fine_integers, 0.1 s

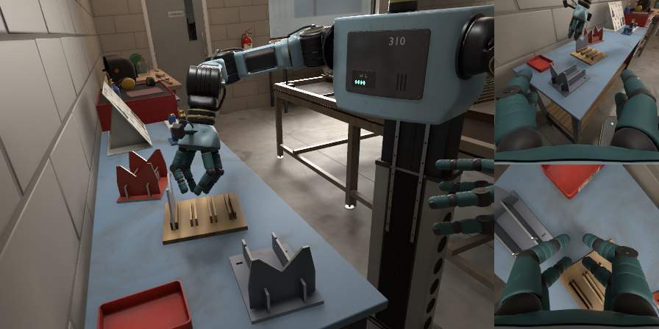R 551 -144 166, 34 18 -92, 50 -87 2, 15, tips 18 -16 131, 19 16 131, -19 16 131, -19 -15 131. L 365 266 234, 36 -90 -24, -93 -37 -2, 112, tips 19 66 131, 19 -66 131, -19 -66 131, -19 66 131. Base. Camera 821 435 477, -53 -75 -39, -79 60 -8
55059,-14361,16584,-28913,-7816,-5912,1523,1835,-1581,13062,1857,1562,13100,-1857,1562,13101,-1857,-1521,13086,36530,26583,23383,16896,-11667,13335,11170,1856,6612,13103,1857,-6616,13100,-1857,-6616,13100,-1857,6615,13100,0,0,0

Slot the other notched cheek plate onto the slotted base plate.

55359,-19566,16536,-27500,-10659,-5629,1510,1834,-1632,13061,1857,1546,13097,-1857,1553,13105,-1857,-1514,13091,36546,26578,23379,16907,-11681,13333,11170,1856,6612,13103,1857,-6616,13100,-1857,-6616,13100,-1857,6616,13100,-1,-4,-2
